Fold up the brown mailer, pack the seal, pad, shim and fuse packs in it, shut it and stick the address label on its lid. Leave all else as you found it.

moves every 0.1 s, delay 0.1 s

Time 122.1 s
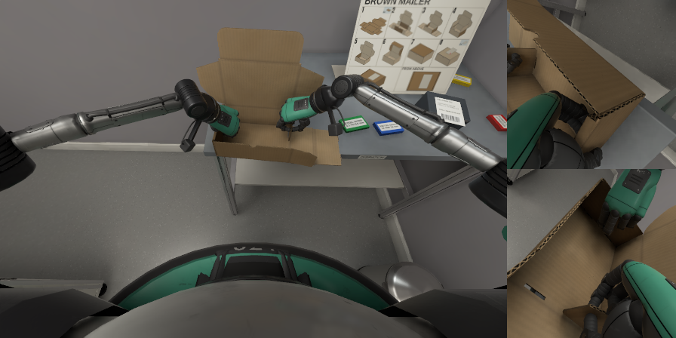C560 R531623355504598520401501514000t517534607i519550607m507546560r490543556l478542551e602567279 L475624358470577556409459508008t513464623i523440624m506442623r490457556l478458551e402559289 E500557

Rt500498499i500503500 Lt505479492i499509497
R500503504t500495500i499508500m500498503r500499502l500499501
Rt500490500i498514500m500496507r500498504l501498505
Rt500487500i498517500m499500510r500499503l500499503
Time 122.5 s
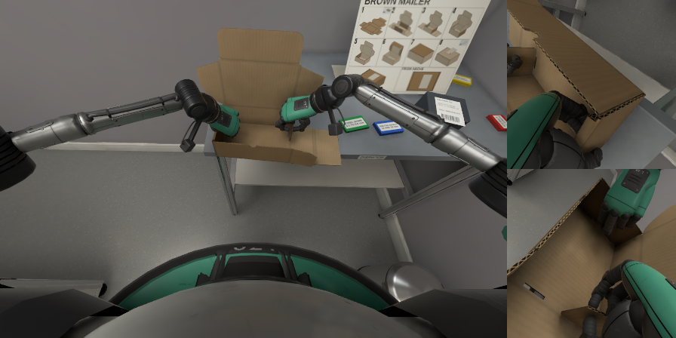C560 R531623355503598520401501514006t517529607i519556608m507544561r490542557l478541552e602567279 L475624358470577556409459508008t513464622i523441624m506443623r490457556l478458551e402559289 E500557

Rt499488502i498518500m499500513r500499506l501498503
Rt497485510i497517505l501498503
Rt498490511i498512507m500500504r500499505
Rt499495505i499508506r500500502
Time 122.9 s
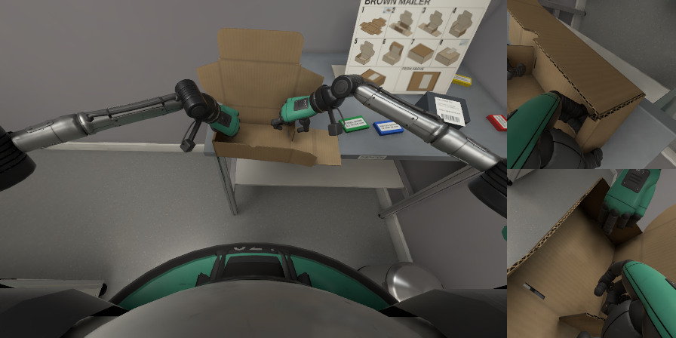C560 R531623355503598519401501514034t515512614i516579611m506543575r490540564l479539557e602567279 L475624358470577556409459508008t513464622i523441624m506443623r490457556l478458551e402559289 E500557

Rt499499499i500503503r500500502l500500501
Rr500500501l500500501
Rt501500499
R500500503l500501501
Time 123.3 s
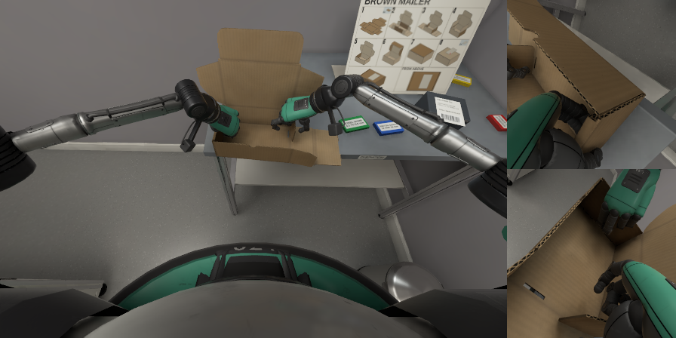C560 R531623355503598519401501514040t514509615i515584616m506544575r490540566l479538559e602567279 L475624358470577556409459508008t513464622i523441624m506443623r490457556l478458551e402559289 E500557

R500492503
R501483504
R501474505
R500471504
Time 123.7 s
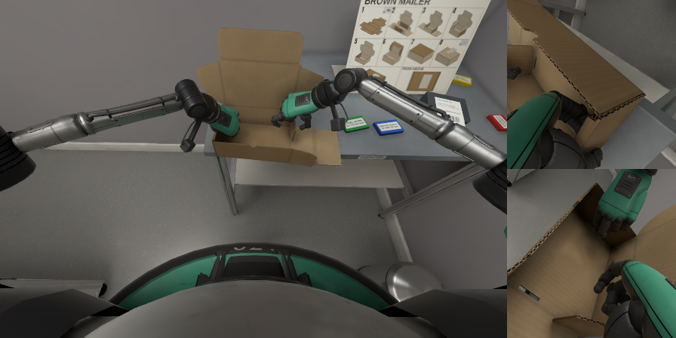C560 R531618355503598520401501515039t515510615i515584616m506544575r490540566l478539559e602566279 L475624358470577556409459508008t513464622i523441624m506443623r490457556l478458551e402559289 E500557

R500480504
hold
hold
R500503503
